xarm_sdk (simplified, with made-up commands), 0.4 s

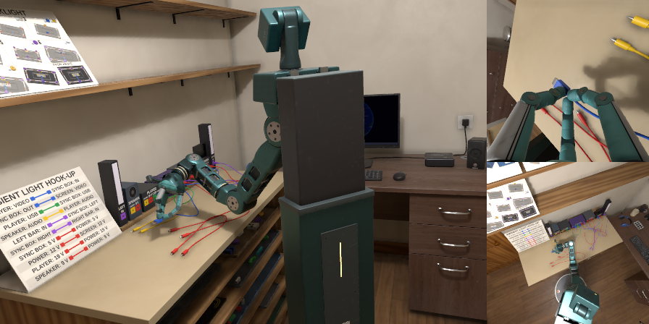R 389 354 906, -33 50 -80, 44 -67 -60, 3, tips 0 -14 154, 7 4 148, -7 4 148. Base. Camera -993 588 1426, 90 -37 -25, -40 -91 -9
arm.set_servo_cartesian([389.1, 353.7, 906.4, -142.9, 0.2, 33.4])
arm.set_gripper_position(19)
arm.move_thumb(0.0, -13.9, 153.6)
arm.move_index(7.0, 4.0, 148.3)
arm.move_middle(-6.8, 3.9, 147.6)
base.move(0.0, 0.0, 0.0)

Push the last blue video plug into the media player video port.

arm.set_servo_cartesian([449.6, 300.1, 906.9, -142.8, -4.6, 10.2])
arm.set_gripper_position(10)
arm.move_thumb(0.0, -11.1, 152.6)
arm.move_index(-7.1, -4.4, 138.0)
arm.move_middle(7.1, -3.4, 137.3)
base.move(0.1, 0.0, 0.0)
